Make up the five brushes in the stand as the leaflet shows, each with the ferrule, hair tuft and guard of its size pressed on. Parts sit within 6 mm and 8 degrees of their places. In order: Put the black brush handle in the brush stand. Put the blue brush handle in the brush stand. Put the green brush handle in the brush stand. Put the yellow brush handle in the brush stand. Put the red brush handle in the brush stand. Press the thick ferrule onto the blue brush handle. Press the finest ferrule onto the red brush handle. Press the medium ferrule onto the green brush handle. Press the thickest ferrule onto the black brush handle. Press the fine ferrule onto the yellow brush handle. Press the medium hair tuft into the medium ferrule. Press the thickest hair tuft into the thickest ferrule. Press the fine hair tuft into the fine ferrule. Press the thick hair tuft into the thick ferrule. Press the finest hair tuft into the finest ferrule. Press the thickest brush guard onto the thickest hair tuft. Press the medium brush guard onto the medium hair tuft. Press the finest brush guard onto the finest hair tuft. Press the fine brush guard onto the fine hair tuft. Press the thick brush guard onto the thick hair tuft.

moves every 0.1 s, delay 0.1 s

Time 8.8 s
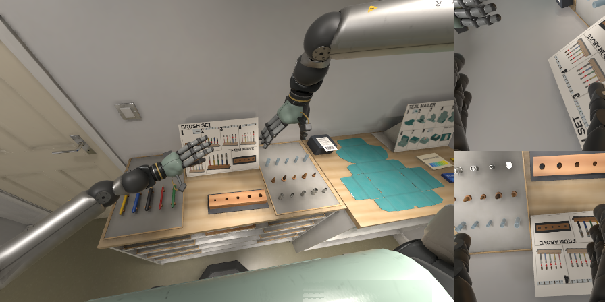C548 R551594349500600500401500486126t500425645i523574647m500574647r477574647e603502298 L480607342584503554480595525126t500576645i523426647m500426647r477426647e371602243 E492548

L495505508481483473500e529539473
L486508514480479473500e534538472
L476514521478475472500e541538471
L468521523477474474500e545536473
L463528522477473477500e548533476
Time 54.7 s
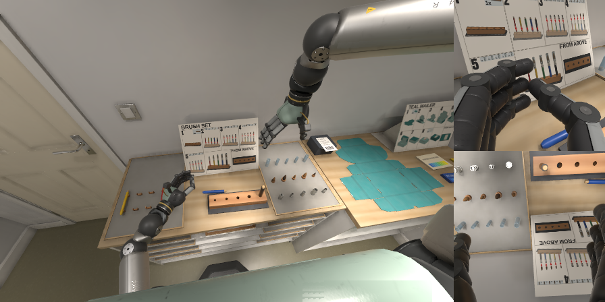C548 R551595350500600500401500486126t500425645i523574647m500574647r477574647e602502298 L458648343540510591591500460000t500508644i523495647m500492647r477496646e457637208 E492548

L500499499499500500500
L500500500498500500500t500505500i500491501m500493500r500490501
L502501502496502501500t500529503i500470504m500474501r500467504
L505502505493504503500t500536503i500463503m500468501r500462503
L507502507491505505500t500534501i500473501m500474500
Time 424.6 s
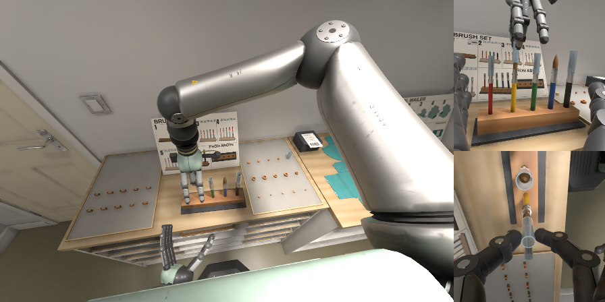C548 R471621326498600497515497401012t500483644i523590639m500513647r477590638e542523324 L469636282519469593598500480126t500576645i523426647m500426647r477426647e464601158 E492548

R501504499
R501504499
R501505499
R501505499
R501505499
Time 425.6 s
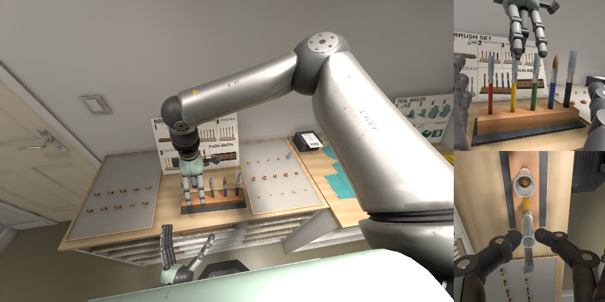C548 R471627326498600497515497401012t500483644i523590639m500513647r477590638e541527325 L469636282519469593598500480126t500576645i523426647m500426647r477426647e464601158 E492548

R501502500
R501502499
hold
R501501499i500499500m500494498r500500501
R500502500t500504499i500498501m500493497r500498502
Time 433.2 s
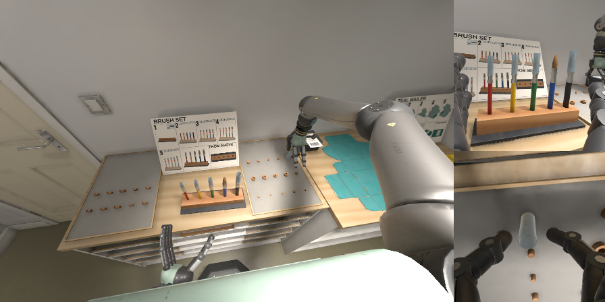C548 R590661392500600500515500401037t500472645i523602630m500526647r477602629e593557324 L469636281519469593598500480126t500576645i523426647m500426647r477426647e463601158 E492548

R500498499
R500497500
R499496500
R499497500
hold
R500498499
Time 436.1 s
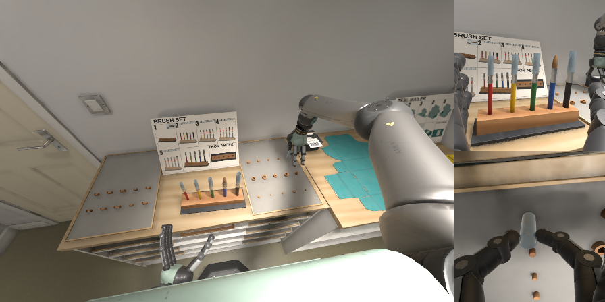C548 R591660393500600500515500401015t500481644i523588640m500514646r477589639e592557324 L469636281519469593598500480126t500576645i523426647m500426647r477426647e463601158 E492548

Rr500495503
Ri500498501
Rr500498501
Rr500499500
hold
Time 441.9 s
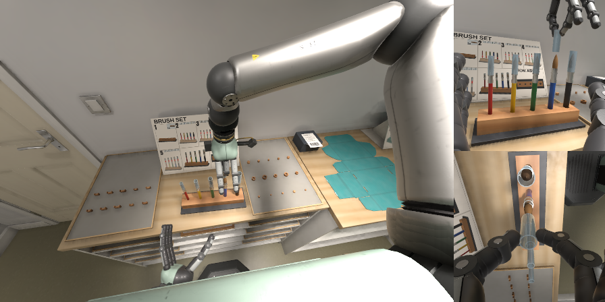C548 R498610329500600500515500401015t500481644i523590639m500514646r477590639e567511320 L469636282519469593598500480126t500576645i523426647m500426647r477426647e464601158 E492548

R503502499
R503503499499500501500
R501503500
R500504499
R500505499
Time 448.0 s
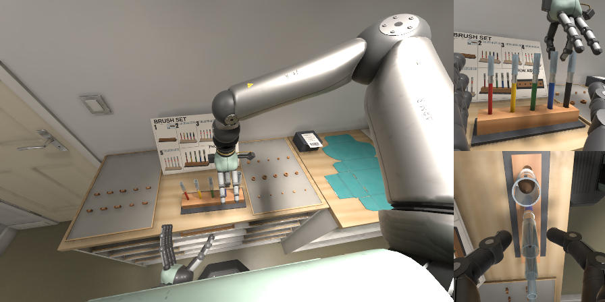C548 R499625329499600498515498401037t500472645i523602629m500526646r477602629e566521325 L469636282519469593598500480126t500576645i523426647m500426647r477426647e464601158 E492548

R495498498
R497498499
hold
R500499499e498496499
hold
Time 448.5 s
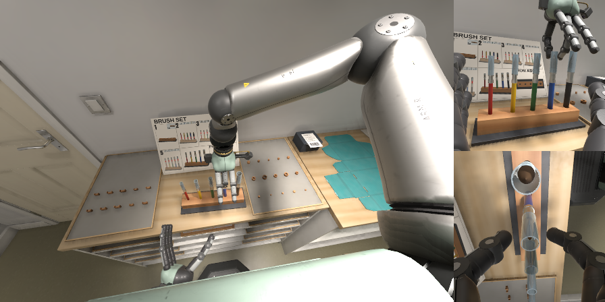C548 R497625329499600498515498401037t500472645i523602629m500526646r477602629e565521325 L469636282519469593598500480126t500576645i523426647m500426647r477426647e464601158 E492548

hold
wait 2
Rt500503500m500497500
Rt500505500m500495500
Rt500505500
Rt500505500m500495500
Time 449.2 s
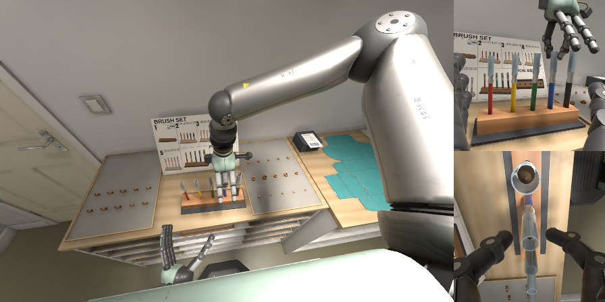C548 R497625329499600498515498401033t500473645i523602629m500524646r477602629e564520324 L469636282519469593598500480126t500576645i523426647m500426647r477426647e464602158 E492548

Rt500505500m500495500
Rt500505500m500495500
Rt500505500m500495500
Rt500505500m500495500
Rt500505500m500495500
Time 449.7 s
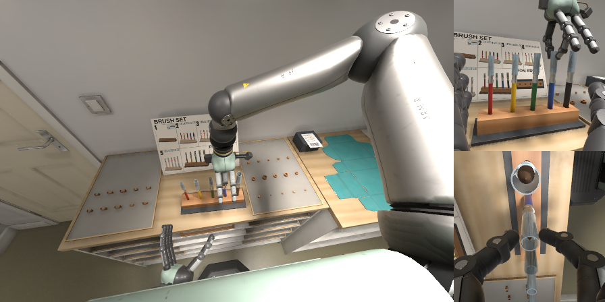C548 R497625329499600498515498401019t500480645i523602629m500517646r477602629e564520324 L469636282519469593598500480126t500576645i523426647m500426647r477426647e464602158 E492548

Rt500501499m500498499
Rt500503498i500498502m500493497r500498502
Rt500506497i500494505m500488495r500494505
Rt500507498i500494505m500489496
Rt500507498i500494505r500494505
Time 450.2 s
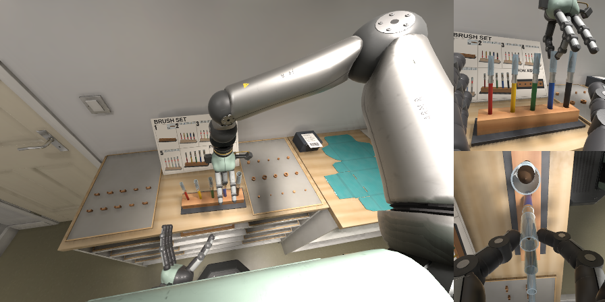C548 R497625329499600498515498401015t500482644i523600631m500515646r477600631e564520324 L469636282519469593598500480126t500576645i523426647m500426647r477426647e464602158 E492548

Ri500494505r500494505
Ri500493505r500493505
Ri500493505r500493505
Ri500493504r500494504
Ri500493504r500494503
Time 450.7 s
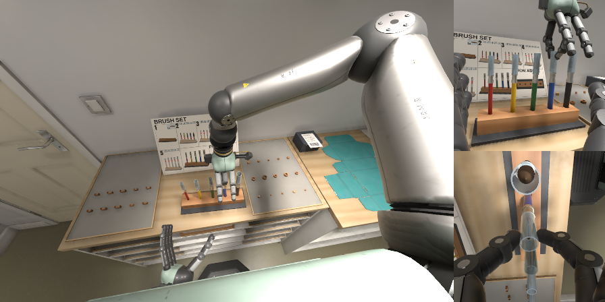C548 R497625329499600498515498401014t500483645i523591639m500515646r477591639e564520324 L469636282519469593598500480126t500576645i523426647m500426647r477426647e464602158 E492548

hold
Ri500494503r500497502
Rr500495503
hold
Ri500496502r500498501
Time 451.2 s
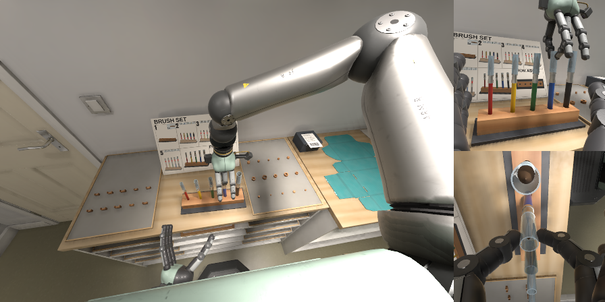C548 R497625329499600498515498401014t500483645i523582643m500515646r477584643e564520324 L469636282519469593598500480126t500576645i523426647m500426647r477426647e464602158 E492548

hold
hold
hold
R502499499500500501500
R503499499
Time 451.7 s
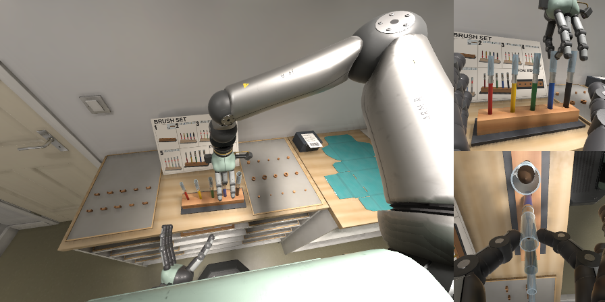C548 R497625329499600498516498401014t500483645i523578645m500515646r477582644e564520324 L469636282519469593598500480126t500576645i523426647m500426647r477426647e464602158 E492548

R503500499500500501500
R503500499500500502500
hold
R502499499
R501500499
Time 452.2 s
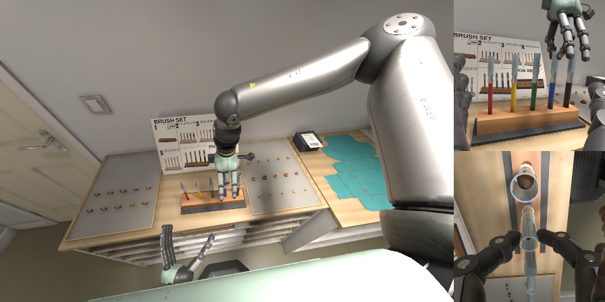C548 R498625329496600498516498401014t500483645i523578645m500515646r477582644e567521324 L469636282519469593598500480126t500576645i523426647m500426647r477426647e464602158 E492548

hold
R500501499
R501501499
R501501499
R501501499
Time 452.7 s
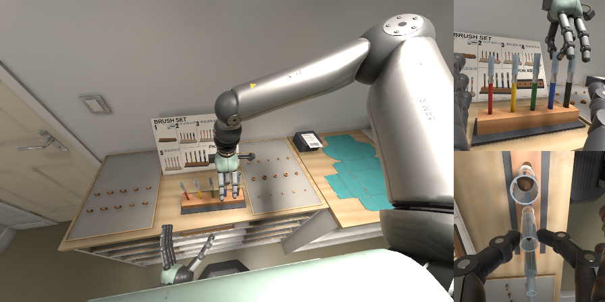C548 R499626329496600498516499401014t500483644i523578645m500515646r477582644e568521325 L469636282519469593598500480126t500576645i523426647m500426647r477426647e464602158 E492548

R500502499
R500502499
R500502499
R500503499
hold
R500499499
R501499499
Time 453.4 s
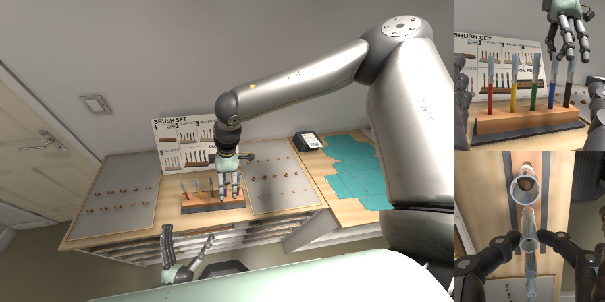C548 R498626329496600498516499401014t500483644i523578645m500514646r477582644e568522325 L469636282519469593598500480126t500576645i523426647m500426647r477426647e464602159 E492548

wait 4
Rt500505498m500493497r500499500
Rt500502499m500497499r500499500
R500499499t500499500m500501500r500501500
Rr500501500
Rt500499500
Rt500499500m500501500
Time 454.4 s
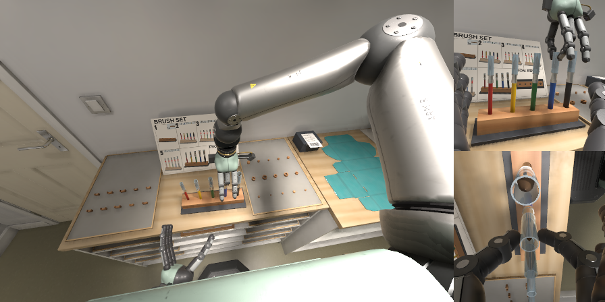C548 R499626329496600498516498401018t500481645i523578645m500516646r477582644e568521324 L469636282519469593598500480126t500576645i523426647m500426647r477426647e464602158 E492548

Rt500496500m500503500
Rt500492500i500508496m500508500r500507496
Rt500491500i500514492m500509500r500513491
Ri500517489r500514490
Ri500515489m500504500r500513490
Ri500511492r500509493
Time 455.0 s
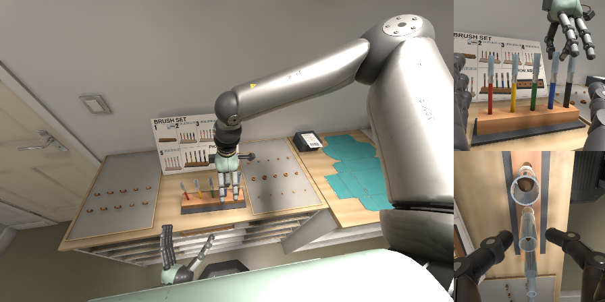C548 R499626329496600498516498401035t500473645i523592637m500525646r477594636e568521325 L469636282519469593598500480126t500576645i523426647m500426647r477426647e464602158 E492548

Rr500506495
Ri500504497
Rr500502498
hold
Ri500501499
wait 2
R500498499t500496500m500504500
R500495499t500493500m500508500
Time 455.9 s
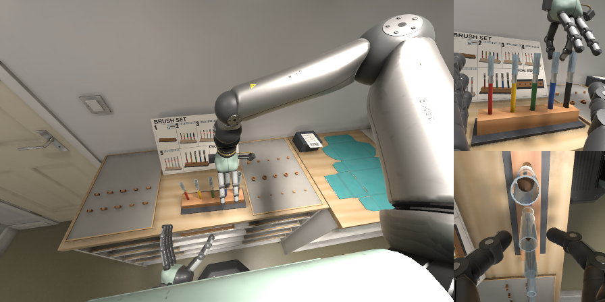C548 R499626329496600498516498401037t500472645i523602629m500526646r477602629e568521325 L469636282519469593598500480126t500576645i523426647m500426647r477426647e464602158 E492548

R500490498t500490500m500511500
R500485498t500488500m500512500
R501480498t500489500m500510500
R503475498
R515470497501501498500
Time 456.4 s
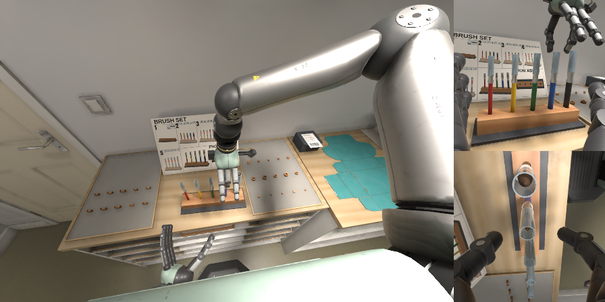C548 R499620329496600498516499401063t500460645i523602629m500540646r477602629e569518323 L469636282519469593598500480126t500576645i523426647m500426647r477426647e464602158 E492548

R527468495502501497500
R535472494
R538478493e535487482
R540482494500500499500
R540485494
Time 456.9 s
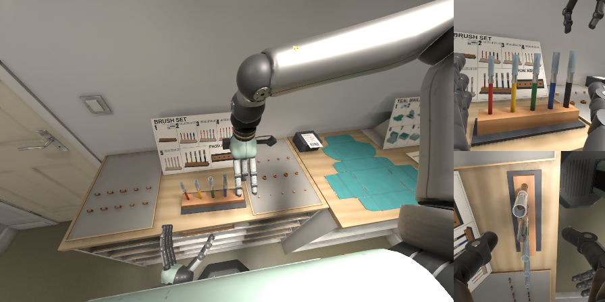C548 R513605327498600500515500401069t500456645i523602629m500543646r477602629e584509315 L469636282519469593598500480126t500576645i523426647m500426647r477426647e464602158 E492548

R539490495
R536494496e531498479
R526497497e520494481
R514498498
R506499499e504497495
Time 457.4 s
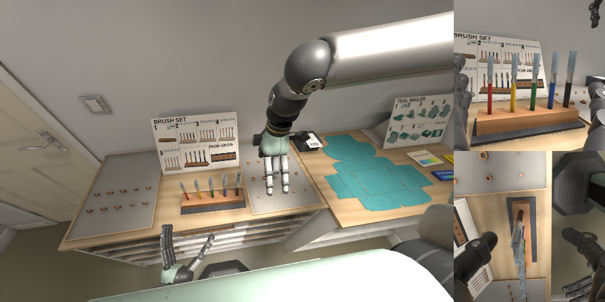C548 R532600325499600500515500401069t500456645i523602629m500543646r477602629e601508304 L469636282519469593598500480126t500576645i523426647m500426647r477426647e463602158 E492548

hold
hold
hold
hold
hold
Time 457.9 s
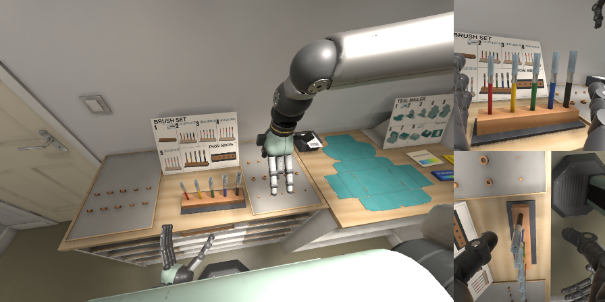C548 R534600325499600500515500401069t500456645i523602629m500543646r477602629e602507303 L469636282519469593598500480126t500576645i523426647m500426647r477426647e464602158 E492548

hold
hold
hold
hold
hold
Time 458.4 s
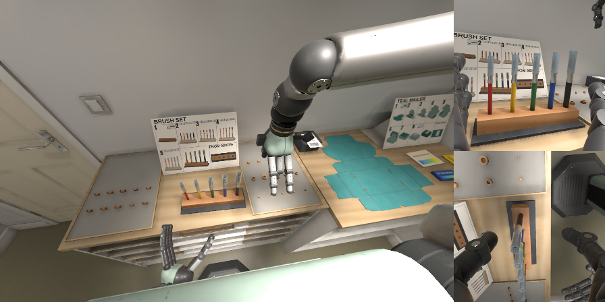C548 R534600325499600500515500401069t500456645i523602629m500543646r477602629e602507303 L469636282519469593598500480126t500576645i523426647m500426647r477426647e464602158 E492548

hold
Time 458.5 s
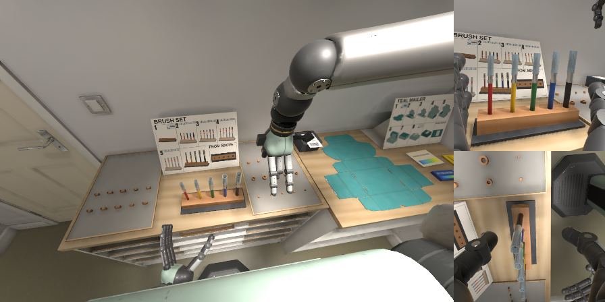C548 R534600325499600500515500401069t500456645i523602629m500543646r477602629e602507303 L469636282519469593598500480126t500576645i523426647m500426647r477426647e464602158 E492548

hold
hold
hold
hold
hold
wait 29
done
